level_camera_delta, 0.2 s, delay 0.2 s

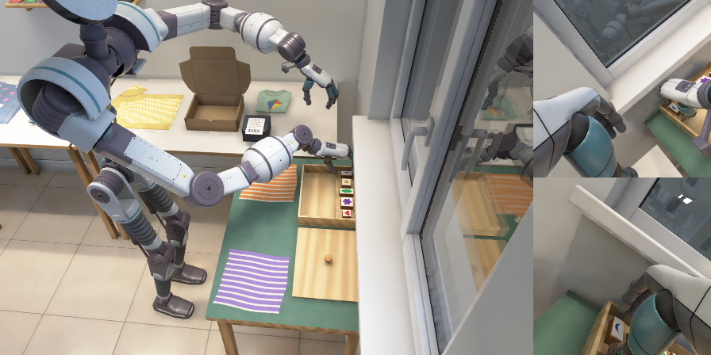R 252 1208 1235, 33 94 -5, 94 -33 -10, 53, tips 21 21 153, 30 94 155, 6 95 155. L 160 1014 1429, 1 100 0, -96 1 29, 60, tips 21 -18 153, 30 -98 155, 6 -98 155. Camera 1270, -4 71 71, 100 5 0

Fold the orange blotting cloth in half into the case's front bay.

R467465492501499501499t500500500i500499500m500500500 L499500500t500500500i500501500m500501500
